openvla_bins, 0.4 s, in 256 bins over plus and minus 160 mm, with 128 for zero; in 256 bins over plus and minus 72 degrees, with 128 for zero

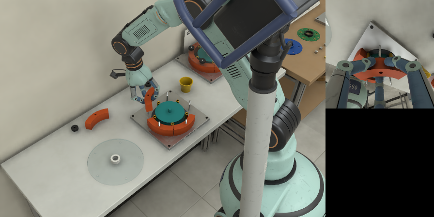R -60 -41 1416, 22 70 68, 62 -64 45, 25, tips 0 -18 145, 16 10 145, -21 11 146. Base. Camera 1932, 1 -69 -72

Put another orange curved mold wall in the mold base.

128 131 130 128 128 128 18 128 128 128 128 128 128 128 128 128 128 128 128
